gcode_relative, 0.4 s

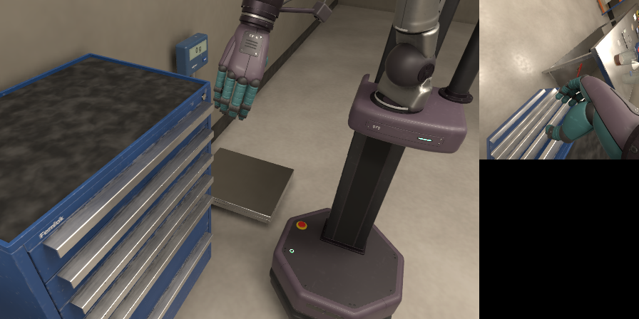R 462 -292 343, -21 -25 -94, 94 20 -26, 52, tips 15 13 124, 21 80 125, 4 80 125, -12 81 122, -27 84 109. Camera 1016 -75 659, -74 -29 -61, -40 92 5

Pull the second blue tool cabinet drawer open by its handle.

G91 G1 X7.5 Y-19.5 Z-47.3 A-8.6 B9.7 C8.4 S46.9
M100 (thumb) 0.2 0.0 -0.2
M100 (index) 0.0 0.0 -0.2
M100 (middle) 0.0 1.0 -0.2
